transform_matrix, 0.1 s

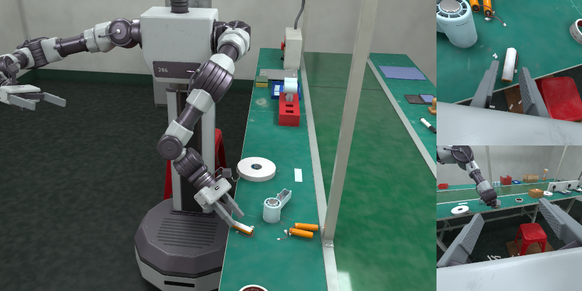R 504 -315 1070, 35 93 -7, 91 -32 27, 104. L 604 274 777, 37 71 -60, 89 -46 0, 36. Camera 1569 339 1562, -87 -11 -48, -13 99 1
right matrix: -0.233 0.908 0.349 0.504 0.159 -0.319 0.934 -0.315 0.959 0.273 -0.070 1.070; gripper: 0.104
left matrix: 0.278 0.887 0.368 0.604 0.534 -0.461 0.708 0.274 0.798 0.000 -0.602 0.777; gripper: 0.036

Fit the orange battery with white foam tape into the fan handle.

right matrix: -0.234 0.907 0.350 0.504 0.159 -0.319 0.934 -0.315 0.959 0.274 -0.070 1.071
left matrix: 0.277 0.887 0.369 0.604 0.535 -0.462 0.708 0.277 0.798 0.001 -0.602 0.763; gripper: 0.037
